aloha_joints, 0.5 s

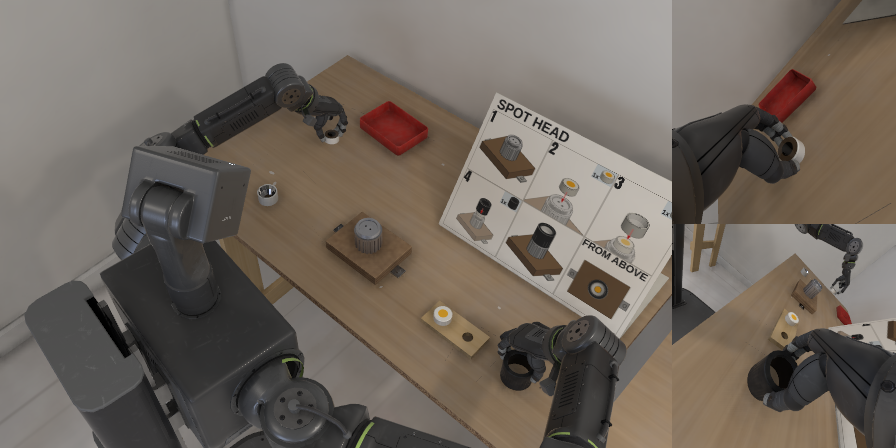R joints 96 67 -104 95 127 -65 -73, 475 -273 53, 0 0 -100, 0 100 0, 48, tips 12 8 104, 19 70 105, 5 69 105, -8 36 47, -18 35 43. L joints 44 59 -30 90 60 -72 13, 582 395 64, -1 -1 -100, -100 6 1, 27, tips 12 -20 104, 20 -60 106, 5 -58 105, -9 -36 47, -18 -35 42. Torso joints 651. Base. Camera -114 -587 1156, 37 53 -76, 78 -62 -5
[0.772, 1.026, -0.519, 1.573, 1.043, -1.256, 0.222, 0.33, 0.012, -0.020, 0.104, 0.020, -0.060, 0.106, 0.005, -0.058, 0.105, -0.009, -0.036, 0.047, -0.018, -0.035, 0.042, 1.668, 1.163, -1.823, 1.664, 2.215, -1.143, -1.267, 0.60, 0.012, 0.008, 0.104, 0.019, 0.070, 0.105, 0.005, 0.069, 0.105, -0.008, 0.036, 0.047, -0.018, 0.035, 0.043, 0.651, 0.000, 0.000, 0.000]

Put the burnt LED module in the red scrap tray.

[1.083, 0.704, -0.692, 1.149, 0.772, -1.260, 0.339, 0.15, 0.015, -0.044, 0.096, 0.018, -0.045, 0.101, 0.005, -0.048, 0.102, -0.009, -0.036, 0.047, -0.018, -0.035, 0.042, 1.668, 1.164, -1.823, 1.665, 2.216, -1.143, -1.268, 0.41, 0.014, 0.031, 0.100, 0.019, 0.060, 0.105, 0.006, 0.057, 0.103, -0.009, 0.035, 0.047, -0.018, 0.035, 0.042, 0.651, 0.000, 0.000, 0.000]
